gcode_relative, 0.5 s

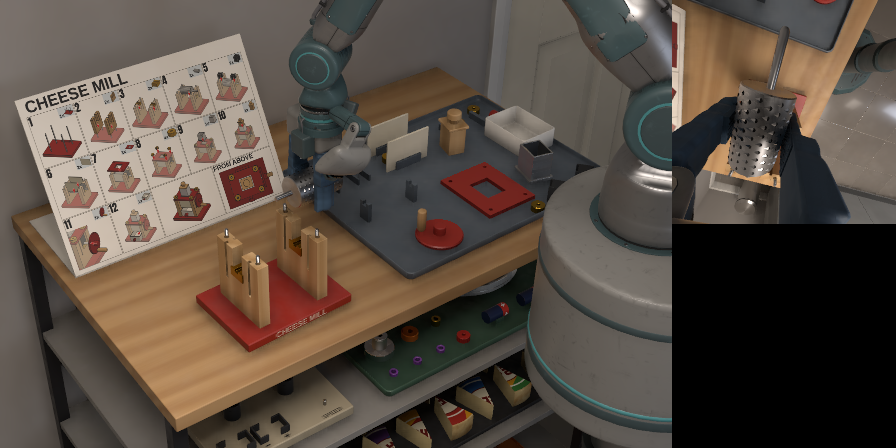R 421 294 177, 0 -1 -100, -100 -7 0, 51. Base. Camera -759 1073 1165, 67 -46 -59, -56 -83 1

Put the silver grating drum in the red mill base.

G91 G1 X-9.4 Y65.9 Z-8.7 A0.0 B0.0 C0.0 S41.9
